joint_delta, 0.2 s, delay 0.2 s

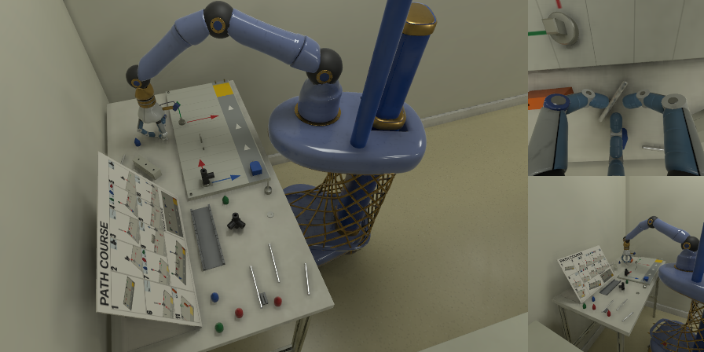R joints 2 60 8 69 -9 53 -69, 643 24 20, -1 0 -100, 23 97 -1, 23, tips 0 -20 133, 17 9 133, -17 10 133. Torso joints 563. Base. Camera 193 917 868, 4 -64 -77, -100 -5 -1

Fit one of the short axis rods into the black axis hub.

R498503499513499485504501t500500500i500500500m500500500 B500500500
